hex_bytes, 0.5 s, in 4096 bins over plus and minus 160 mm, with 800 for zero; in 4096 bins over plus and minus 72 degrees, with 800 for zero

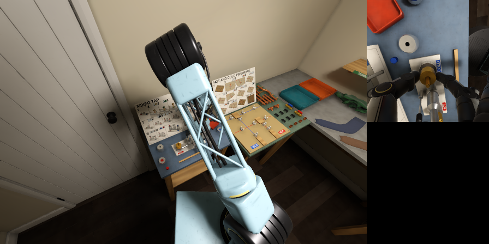R 111 839 573, 0 100 0, 24 0 -97, 32, tips 0 -29 176, 30 125 156, 0 26 180, -30 108 170. Base. Camera 907, 0 77 64, 100 0 0

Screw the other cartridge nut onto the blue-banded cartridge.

7FD7FF80D8067FA876E2A8007EC80780080080080082E8168007D282D800800800
